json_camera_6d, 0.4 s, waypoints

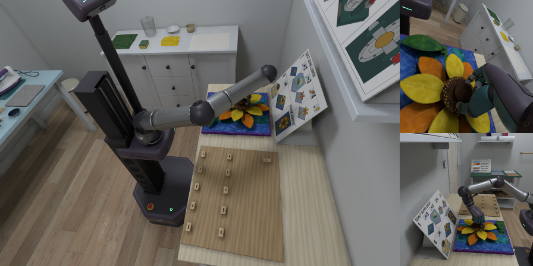R 226 -174 1109, 12 62 78, -72 -48 49, 28, tips 15 17 124, 15 77 125, 7 44 72, -10 41 64, -21 39 58. Base. Camera 883, -11 -62 -78
{"arm": {"position": [0.226, -0.174, 1.109], "rotation": [-0.683, 0.618, -0.389, -0.721, -0.485, 0.495], "gripper": 0.028, "thumb": [0.015, 0.017, 0.124], "index": [0.015, 0.077, 0.125], "middle": [0.007, 0.044, 0.072], "ring": [-0.010, 0.041, 0.064], "little": [-0.021, 0.039, 0.058]}, "base": [0.000, 0.000, 0.000]}

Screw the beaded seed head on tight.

{"arm": {"position": [0.227, -0.174, 1.108], "rotation": [-0.915, 0.373, -0.154, -0.385, -0.695, 0.608], "gripper": 0.013, "thumb": [0.016, 0.030, 0.122], "index": [0.017, 0.061, 0.123], "middle": [0.007, 0.044, 0.067], "ring": [-0.010, 0.041, 0.061], "little": [-0.020, 0.040, 0.055]}, "base": [0.000, 0.000, 0.000]}
